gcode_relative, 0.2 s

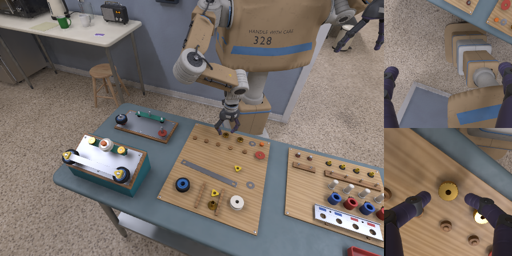R 243 -202 925, 0 0 -100, -8 100 0, 43, tips 0 -31 146, 0 29 146. L 282 202 1341, 0 0 -100, 0 -100 0, 126, tips 0 75 146, 0 -74 147. Base. Camera 915 -449 1653, -70 8 -71, 11 99 0

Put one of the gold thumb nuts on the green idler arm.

T1 G91 G1 X0.2 Y-0.1 Z-10.2 A0.0 B0.0 C0.0 S43.7
